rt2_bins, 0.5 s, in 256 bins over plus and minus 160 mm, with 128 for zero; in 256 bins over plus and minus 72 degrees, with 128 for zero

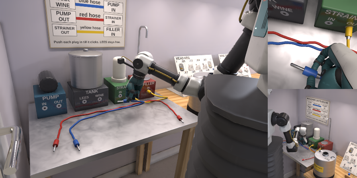R 458 -262 71, -5 56 -83, 49 -71 -51, 4, tips 18 33 106, 18 59 108, 7 45 62, -10 43 56, -22 42 51. Base. Camera 188 446 433, 30 -88 -35, -94 -34 6

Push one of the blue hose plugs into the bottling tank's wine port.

0 167 146 125 142 138 65 255 128 128 128 128 128 128 128 128 128 128 128 128 128 128 128 128 128 128
